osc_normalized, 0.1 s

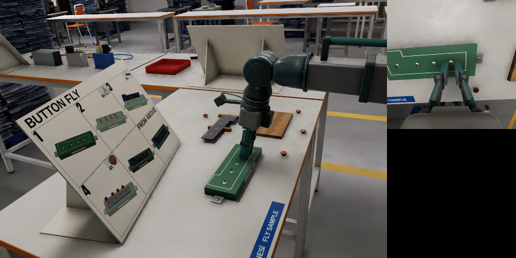R 696 183 37, 17 5 -98, 28 -96 0, 14. Base. Camera 262 778 468, 65 -62 -44, -71 -70 -8

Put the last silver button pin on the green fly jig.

[0.007, -0.003, 0.031, 0.000, 0.000, 0.000, 0.75, 0.000, 0.000, 0.000]
